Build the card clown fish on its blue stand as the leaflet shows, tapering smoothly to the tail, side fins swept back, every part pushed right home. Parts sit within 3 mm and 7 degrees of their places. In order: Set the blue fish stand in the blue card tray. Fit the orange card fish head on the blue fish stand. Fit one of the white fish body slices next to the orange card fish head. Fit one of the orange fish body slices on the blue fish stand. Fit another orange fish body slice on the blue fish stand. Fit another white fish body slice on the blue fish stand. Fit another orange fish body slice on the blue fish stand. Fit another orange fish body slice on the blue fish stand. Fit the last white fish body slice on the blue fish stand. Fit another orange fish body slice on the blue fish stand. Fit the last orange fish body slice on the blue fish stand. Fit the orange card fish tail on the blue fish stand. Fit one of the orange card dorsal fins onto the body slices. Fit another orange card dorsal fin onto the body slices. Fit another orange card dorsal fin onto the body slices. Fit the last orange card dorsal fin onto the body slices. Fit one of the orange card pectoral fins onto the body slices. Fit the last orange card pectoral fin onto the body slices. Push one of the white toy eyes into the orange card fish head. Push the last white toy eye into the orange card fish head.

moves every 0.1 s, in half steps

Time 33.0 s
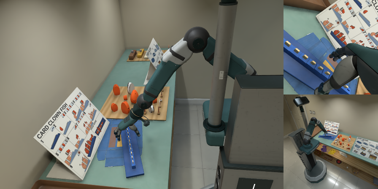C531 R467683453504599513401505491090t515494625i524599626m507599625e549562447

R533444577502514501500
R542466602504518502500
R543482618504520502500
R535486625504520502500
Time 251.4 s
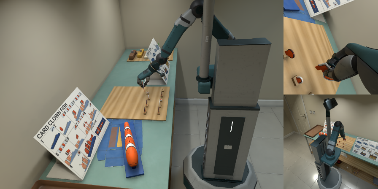C531 R487672563488596527402493480000t515540624i524553625m507553626e574553552

hold
hold
hold
hold
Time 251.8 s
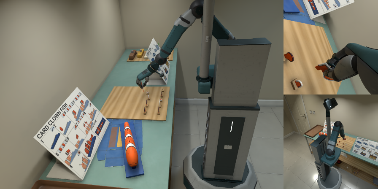C531 R486672562487596526402492480000t515540624i524553625m507553626e574553551

B494500500
R500500500 B484500500
B473500500
B462500500
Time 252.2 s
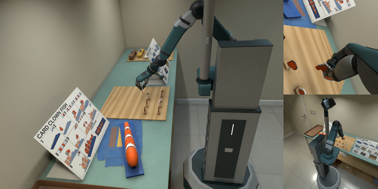C531 R485672554487596526402492480000t515540624i524553625m507553626e573553545

B453500500
B446500500
B440500499
B435500499
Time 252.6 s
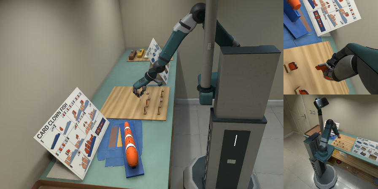C531 R481672530487596526402492480000t515540624i524553625m507553626e569553523

B433500499
B434500500
B437500500
B441500499
